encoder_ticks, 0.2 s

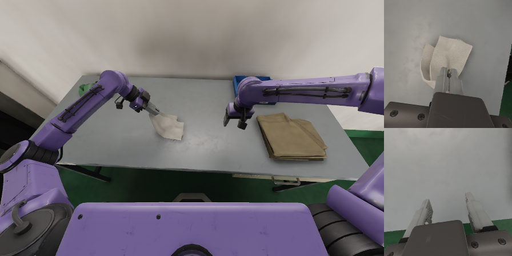R joints 134 42 41 117 -52 -71 78, 463 -190 962, 9 0 -100, -1 -100 0, 60. L joints 62 54 122 98 -52 -96 -22, 528 178 966, 2 -53 -85, -100 -3 0, 5. Torso joints 751. Base. Head 0 57. Camera 120 0 1453, 54 0 -84, 0 -100 0
3577,2522,2509,3379,1458,1240,2932,60,2752,2666,3437,3162,1459,961,1803,5,751,0,0,2048,2048,2700

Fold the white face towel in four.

3578,2522,2510,3379,1461,1238,2932,60,2703,2705,3452,3143,1455,971,1730,7,750,0,0,2048,2048,2700
